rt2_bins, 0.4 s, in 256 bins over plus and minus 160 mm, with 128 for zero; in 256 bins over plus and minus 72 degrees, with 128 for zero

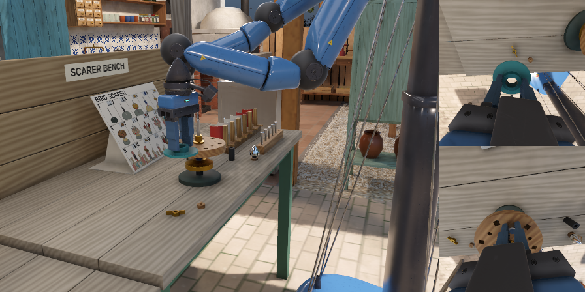R 611 54 142, 0 0 -100, -14 -99 0, 14. L 530 369 205, 0 0 -100, -42 -91 0, 40. Base. Camera 241 1270 464, 20 -94 -27, -98 -20 -2

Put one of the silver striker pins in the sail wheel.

0 128 128 128 128 128 128 178 128 128 128 128 128 128 175 128 128 128
